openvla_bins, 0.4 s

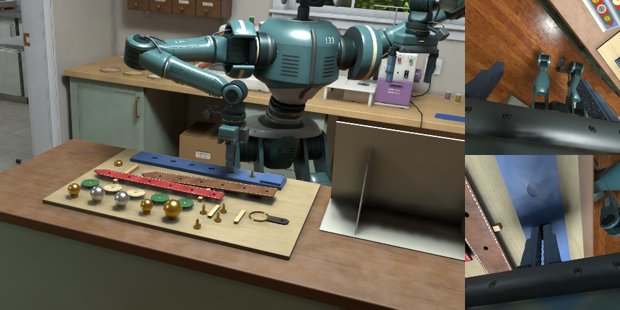R -6 23 1433, -6 93 35, 33 -32 89, 6. L 494 -215 1394, -6 93 35, -97 2 -24, 110. Base. Camera 581, 6 -93 -35

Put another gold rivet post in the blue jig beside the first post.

128 133 130 128 128 128 1 128 128 128 128 128 128 255 128 128 128
